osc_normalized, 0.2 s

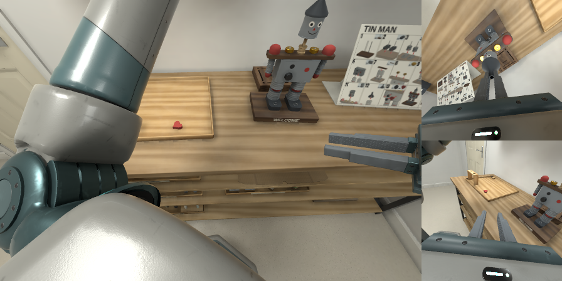R 459 -42 971, 1 91 -42, 100 -1 0, 33. L 764 145 1171, 35 3 -94, -7 100 0, 13. Base. Head 36 51. Camera 116 44 1264, 51 37 -78, 59 -81 0

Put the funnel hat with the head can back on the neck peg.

[0.000, 0.000, 0.000, 0.000, 0.000, 0.000, 0.49, 0.000, -0.001, -0.021, 0.000, 0.000, 0.000, 0.89, 0.000, 0.000, 0.000, 0.000, 0.000]
